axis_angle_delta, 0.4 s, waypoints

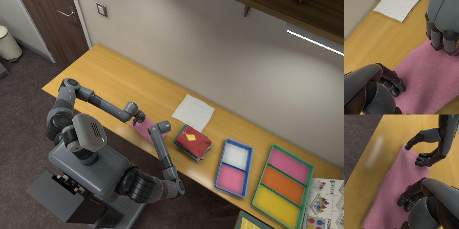R 459 -69 852, -8 -30 -95, 34 89 -31, 44, tips 17 16 124, 26 77 125, 6 77 124, -15 78 121. L 474 112 853, -33 10 -94, -92 18 34, 43, tips 17 -17 123, 26 -76 124, 6 -77 124, -15 -77 121. Base. Camera -24 -319 2115, 48 18 -86, 52 -85 11

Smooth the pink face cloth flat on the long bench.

right position: -2.4 1.0 0.0; rotation: 0.01 0.00 -1.00 11.2; gripper: 4.5; thumb: 0.0 0.0 0.0; index: 0.0 0.1 0.0; middle: 0.0 0.1 0.0; ring: 0.0 0.0 0.0
left position: 1.3 0.5 0.0; rotation: 0.00 0.00 -1.00 11.2; gripper: 4.3; thumb: 0.0 0.0 0.0; index: 0.0 0.0 0.0; middle: 0.0 0.0 0.0; ring: 0.0 0.0 0.0
base: 0.0 0.0 0.1
